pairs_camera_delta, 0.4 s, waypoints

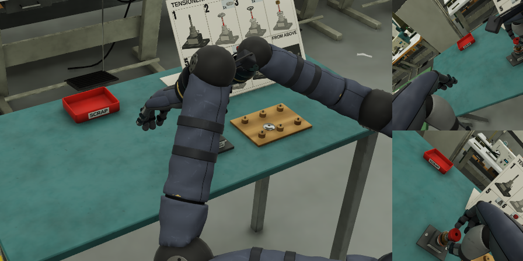R 45 -48 1349, -2 82 58, -58 -48 66, 16, tips 15 25 125, 15 68 126, 6 44 74, -10 40 66, -21 39 59. L -38 8 1066, -2 82 58, 67 44 -60, 96, tips 15 12 123, 21 -106 124, 4 -106 125, -13 -107 122, -28 -104 102. Base. Camera 852, 3 -82 -58

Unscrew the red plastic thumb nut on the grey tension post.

R: grip=-16 thumb thumb_x=+0 thumb_y=+13 thumb_z=-3 index index_x=+2 index_y=-14 index_z=-3 middle middle_x=+0 middle_y=+0 middle_z=-2 ring ring_x=+0 ring_y=+0 ring_z=-2 little little_x=+1 little_y=+0 little_z=-2 | L: position x=+0 y=+0 z=+0
